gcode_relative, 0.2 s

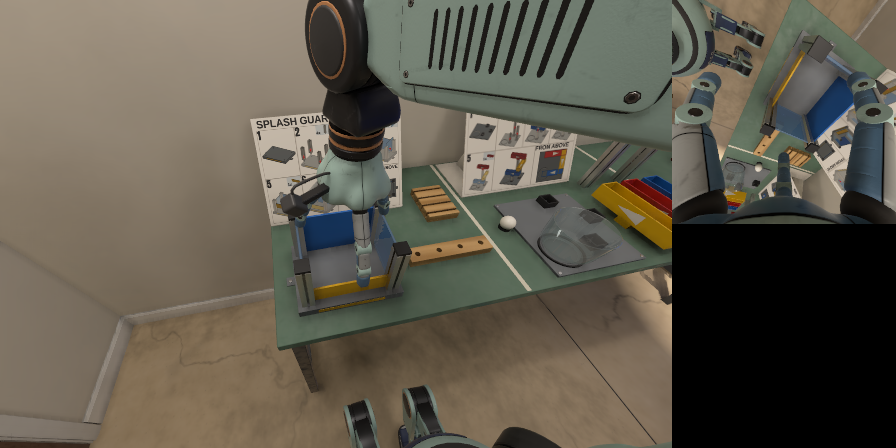R 305 121 272, 0 1 -100, 100 0 0, 142, tips 0 -82 147, 71 41 147, -71 41 147. Base. Head -12 48. Camera 61 194 574, 65 -14 -74, -21 -98 0

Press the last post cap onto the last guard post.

G91 G1 X-7.2 Y-29.0 Z6.4
